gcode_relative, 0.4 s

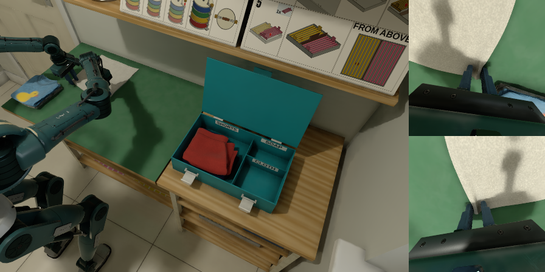R 558 -20 774, 6 0 -100, 100 0 6, 20. L 566 183 774, 7 0 -100, -100 0 -7, 21. Base. Camera -23 -805 1679, 52 25 -82, 44 -90 1

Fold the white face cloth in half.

T1 G91 G1 X0.4 Y0.1 Z0.0 A-0.4 B-0.3 C0.0 S14.9
T2 G91 G1 X0.1 Y-0.2 Z0.1 A-0.1 B0.4 C-0.2 S15.5
